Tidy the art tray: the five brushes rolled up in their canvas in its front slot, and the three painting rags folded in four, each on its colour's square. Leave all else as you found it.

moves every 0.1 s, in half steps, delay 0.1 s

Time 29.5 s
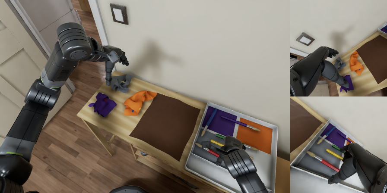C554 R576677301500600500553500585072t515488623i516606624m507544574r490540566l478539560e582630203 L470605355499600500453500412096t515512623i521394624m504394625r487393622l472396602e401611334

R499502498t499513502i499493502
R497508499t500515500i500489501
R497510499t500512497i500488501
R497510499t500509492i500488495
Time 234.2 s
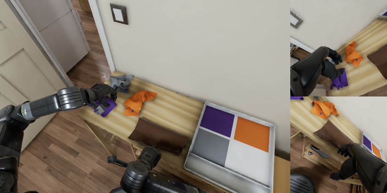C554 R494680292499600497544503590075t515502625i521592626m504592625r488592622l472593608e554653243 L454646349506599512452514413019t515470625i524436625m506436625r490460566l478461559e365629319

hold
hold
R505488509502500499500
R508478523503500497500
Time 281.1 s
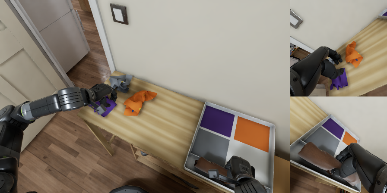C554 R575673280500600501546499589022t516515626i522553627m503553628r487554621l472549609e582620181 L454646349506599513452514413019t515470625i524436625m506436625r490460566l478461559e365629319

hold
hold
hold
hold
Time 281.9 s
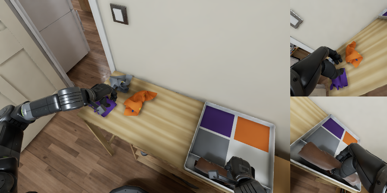C554 R575673280500600501546500589022t516515626i522553627m503553628r487554621l472549609e582620181 L455646349506599513452514413019t515470625i524436625m506436625r490460566l478461559e365629319

hold
hold
hold
hold
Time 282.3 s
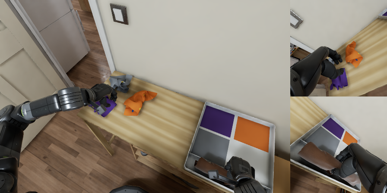C554 R575673280500600501546500589022t516515626i522553627m503553628r487554621l472549609e582620181 L455646349506599513452514413019t515470625i524436625m506436625r490460566l478461559e365629319

hold
hold
hold
hold
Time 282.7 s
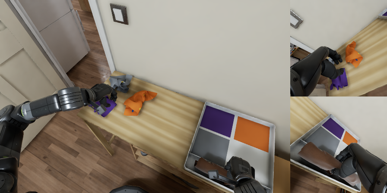C554 R575673280500600501546499589022t516515626i522553627m503553628r487554621l472549609e582620181 L455646349506599513452514413019t515470625i524436625m506436625r490460566l478461559e365629319

hold
hold
hold
hold
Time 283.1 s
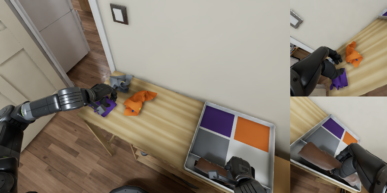C554 R575673280500600501546500589022t516515626i522553627m503553628r487554621l472549609e582620181 L455646349506599513452514413019t515470625i524436625m506436625r490460566l478461559e365629319

hold
hold
hold
hold
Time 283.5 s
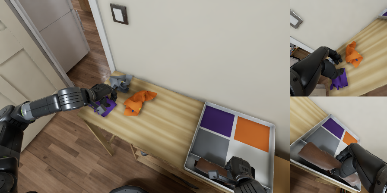C554 R575673280500600501546500589022t516515626i522553627m503553628r487554621l472549609e582620181 L455646349506599513452514413019t515470625i524436625m506436625r490460566l478461559e365629319

hold
hold
hold
hold
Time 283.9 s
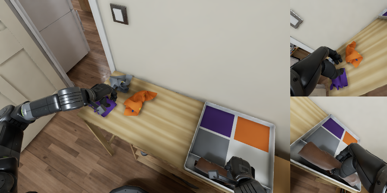C554 R575673280500600501546500589022t516515626i522553627m503553628r487554621l472549609e582620181 L455646349506599513452514413019t515470625i524436625m506436625r490460566l478461559e365629319

hold
hold
hold
hold
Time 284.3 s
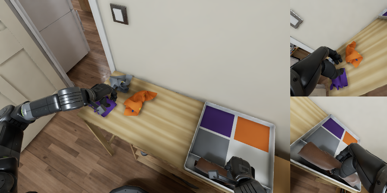C554 R575673280500600501546500589022t516515626i522553627m503553628r487554621l472549609e582620181 L455646349506599513452514413019t515470625i524436625m506436625r490460566l478461559e365629319

hold
hold
hold
hold
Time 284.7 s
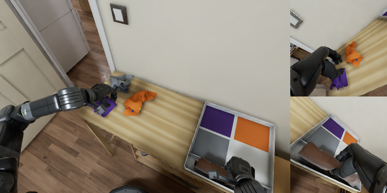C554 R575673280500600501546500589022t516515626i522553627m503553628r487554621l472549609e582620181 L455646349506599513452514413019t515470625i524436625m506436625r490460566l478461559e365629319

hold
hold
hold
hold
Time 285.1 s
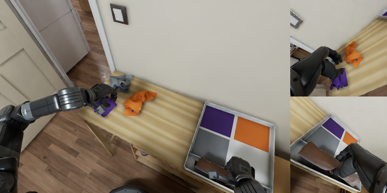C554 R575673280500600501546500589022t516515626i522553627m503553628r487554621l472549609e582620181 L455646349506599513452514413019t515470625i524436625m506436625r490460566l478461559e365629319

hold
hold
hold
hold
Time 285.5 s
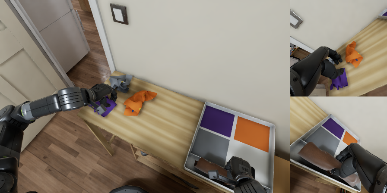C554 R575673280500600501546500589022t516515626i522553627m503553628r487554621l472549609e582620181 L455646349506599513452514413019t515470625i524436625m506436625r490460566l478461559e365629319

hold
hold
hold
hold
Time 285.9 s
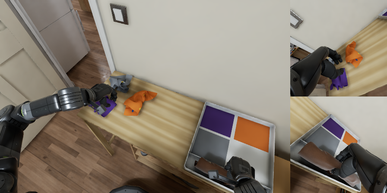C554 R575673280500600501546500589022t516515626i522553627m503553628r487554621l472549609e582620181 L455646349506599513452514413019t515470625i524436625m506436625r490460566l478461559e365629319

hold
hold
hold
hold
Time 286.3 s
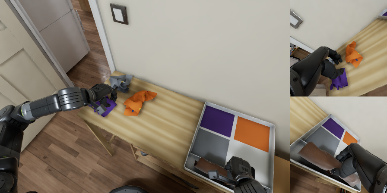C554 R575673280500600501546500589022t516515626i522553627m503553628r487554621l472549609e582620181 L455646349506599513452514413019t515470625i524436625m506436625r490460566l478461559e365629319

hold
hold
hold
hold
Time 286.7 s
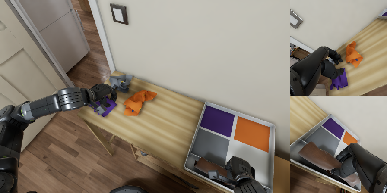C554 R575673280500600501546500589022t516515626i522553627m503553628r487554621l472549609e582620181 L455646349506599513452514413019t515470625i524436625m506436625r490460566l478461559e365629319

hold
hold
hold
hold
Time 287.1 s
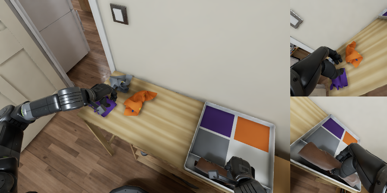C554 R575673280500600501546500589022t516515626i522553627m503553628r487554621l472549609e582620181 L455646349506599513452514413019t515470625i524436625m506436625r490460566l478461559e365629319

hold
R497502499500498500500
R497506499500496500500
R498510501498494501500
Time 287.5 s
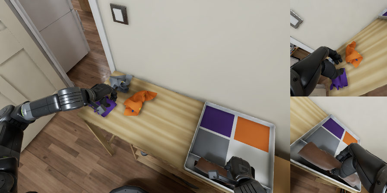C554 R575674280500600501546499589022t516515626i522553627m503553628r487554621l472549609e582620181 L455646349506599513452514413019t515470625i524436625m506436625r490460566l478461559e365629319

R498510501
R498510501500498500500
R498510501
R498510501
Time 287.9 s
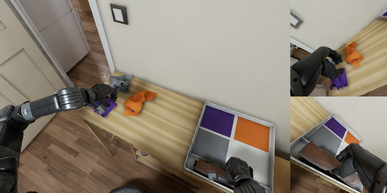C554 R575676280500600500543500590022t516515626i522553627m503553628r487554621l472549609e582621181 L455646349506599513452514413019t515470625i524436625m506436625r490460566l478461559e365629319

R497508499
R497508499
R500506500
R500508500
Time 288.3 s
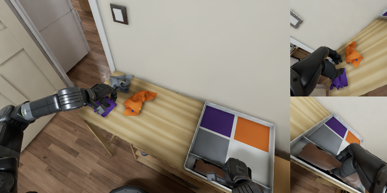C554 R574679280500600500543500590022t516515626i522553627m503552628r487554621l472549609e582621181 L455646349506599513452514413019t515470625i524436625m506436625r490460566l478461559e365629319

R500510500
R500510500
R500510500
R500496500
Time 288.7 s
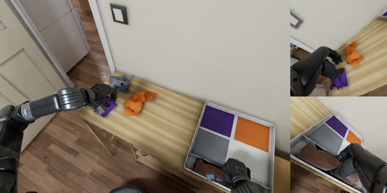C554 R575680280500600500543500590022t516515626i522553627m503552628r487554621l472549609e582622181 L454646349506599513452514413019t515470625i524436625m506436625r490460566l478461559e365629319

hold
hold
hold
hold
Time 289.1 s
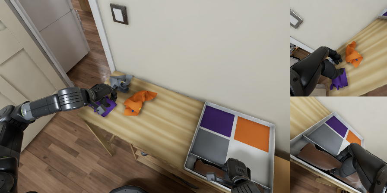C554 R575680280500600500543500590022t516515626i522553627m503552628r487554621l472549609e582622181 L455646349506599513452514413019t515470625i524436625m506436625r490460566l478461559e365629319

hold
hold
hold
hold
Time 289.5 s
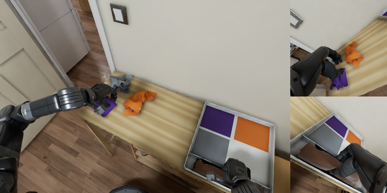C554 R575680280500600500543500590022t516515626i522553627m503552628r487554621l472549609e582622181 L454646349506599513452514413019t515470625i524436625m506436625r490460566l478461559e365629319

hold
hold
hold
hold
hold
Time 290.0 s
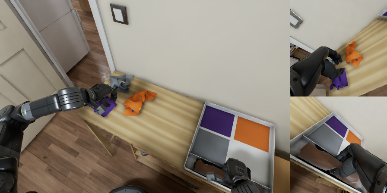C554 R575680280500600500543500590022t516515626i522553626m503552628r487554621l472549609e582622181 L455646349506599513452514413019t515470625i524436625m506436625r490460566l478461559e365629319

hold
hold
hold
hold
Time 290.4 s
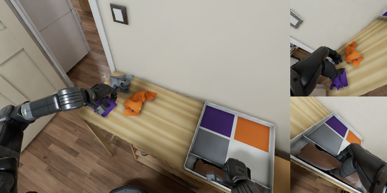C554 R575680280500600500543500590022t516515626i522553626m503552628r487554621l472549609e582622181 L455646349506599513452514413019t515470625i524436625m506436625r490460566l478461559e365629319

hold
hold
hold
hold
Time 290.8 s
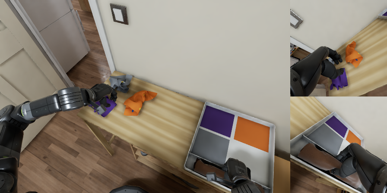C554 R575680280500600500543500590022t516515626i522553626m503552628r487554621l472549609e582622181 L455646349506599513452514413019t515470625i524436625m506436625r490460566l478461559e365629319

hold
hold
hold
hold
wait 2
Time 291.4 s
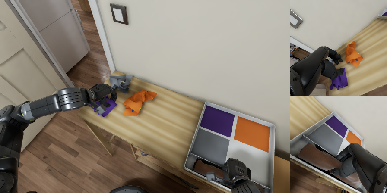C554 R575680280500600500543500590022t516515626i522553626m503552628r487554621l472549609e582622181 L455646349506599513452514413019t515470625i524436625m506436625r490460566l478461559e365629319

hold
hold
hold
hold
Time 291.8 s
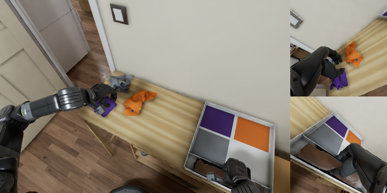C554 R575680280500600500543500590022t516515626i522553626m503552628r487554621l472549609e582622181 L455646349506599513452514413019t515470625i524436625m506436625r490460566l478461559e365629319

hold
R497498499i498492497m501494497r500501500l500501500
R497496497t500510498i500503500m500506499r500510501l497511502
R496494495t500501499i500520501m500522500r500520501l497525502
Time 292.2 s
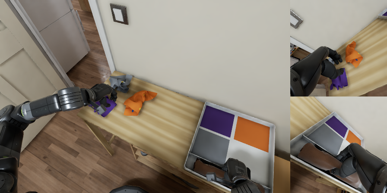C554 R574680280500600500543500590022t515515626i522553627m503553628r487555621l472549609e582622181 L455646349506599513452514413019t515470625i524436625m506436625r490460566l478461559e365629319

R496494495t500495499i501527499m500529499r501523501l500532500
R497496497t500491499i499524498m501520498r501516500l503524498
R497496497m501512498r500512499l503512498
Rt500497500i499505499r500506499l502506499
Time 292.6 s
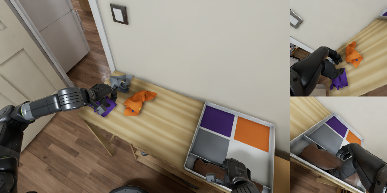C554 R574679279500600500543500590053t515512624i522581626m503580626r488578622l472582610e582621180 L454646349506599513452514413019t515470625i524436625m506436625r490460566l478461559e365629319

R499496498
hold
hold
hold
R497486499
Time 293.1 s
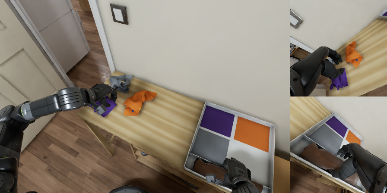C554 R574679279500600500543500590058t515510624i521583625m504583626r488583621l473586609e582621180 L455646349506599513452514413019t515470625i524436625m506436625r490460566l478461559e365629319

R497472499
R496456501
R491450503
R479454512
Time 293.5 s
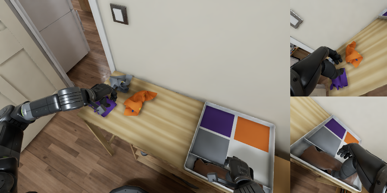C554 R573672279500600500543500590058t515510624i521583625m504583626r488583621l473586609e582619180 L455646349506599513452514413019t515470625i524436625m506436625r490460566l478461559e365629319

R466466519501500497500
R460474525
R459476528502500499500
R459478528502500499500
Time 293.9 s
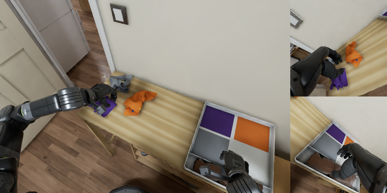C554 R566665283501600501543499590058t515510624i521583625m504583626r488583621l473586609e583622185 L454646349506599513452514413019t515470625i524436625m506436625r490460566l478461559e365629319

R460478529504500499500
R458478530
R455478529502500499500
R458480526501500497500
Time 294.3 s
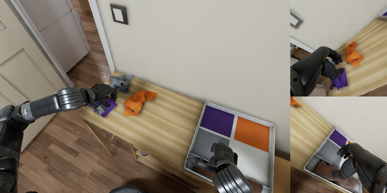C554 R557661289501600503543496590058t515510624i521583625m504583626r488583621l473586609e583627195 L454646349506599513452514413019t515470625i524436625m506436625r490460566l478461559e365629319

R463484522
R471488515502500499500
R480490509
R491494503
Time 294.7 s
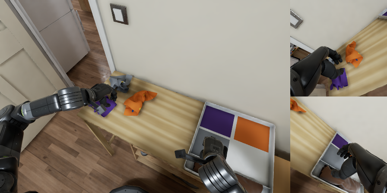C554 R550658294503600504543495590058t515510624i521583625m504583626r488583621l473586609e582630205 L454646349506599513452514413019t515470625i524436625m506436625r490460566l478461559e365629319

R496498501
hold
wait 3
L503512503498506501500t500505500i500495500m500495500
L510530509497512503500
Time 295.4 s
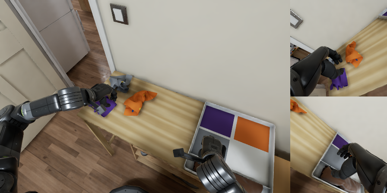C554 R549658294503600504543495590058t515510624i521583625m504583626r488583621l473586609e581631207 L454646349506599513452514413019t515470625i524436625m506436625r490460566l478461559e365629319

L516544514497516503500
L519550517495520504500
L519554519495524504500
L521556516495524504500
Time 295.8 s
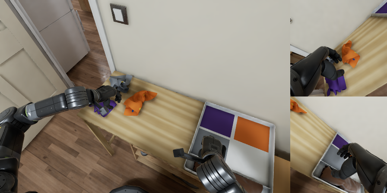C554 R549658294503600504543495590058t515510624i521583625m504583626r488583621l473586609e581631207 L457654352505599509442510419029t514475625i524432625m506431625r490460566l478461559e365632318

L520556514495524504500
R499498498 L518554515495524504500
L517554517495522504500
L516554515495520504500
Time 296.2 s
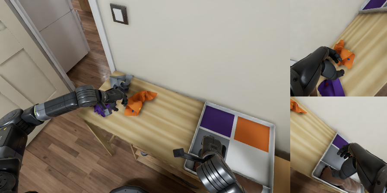C554 R549658294503600504543495590058t515510624i521583625m504583626r488583621l473586609e581631207 L462667355502600504428504431029t514475625i524432625m506431625r490460566l478461559e368636317

L512558510497514503500
L508558505500508500500
L510550505
L513540508
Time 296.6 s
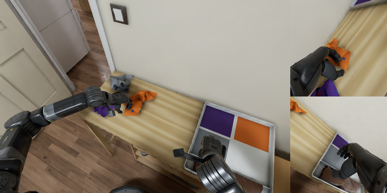C554 R549658294503600504543495590058t515510624i521583625m504583626r488583621l473586609e581631207 L464680358500600501421501439029t514475625i524432625m506431625r490460566l478461559e371640317

L517522511500500500500
L517508511
L511500507
hold
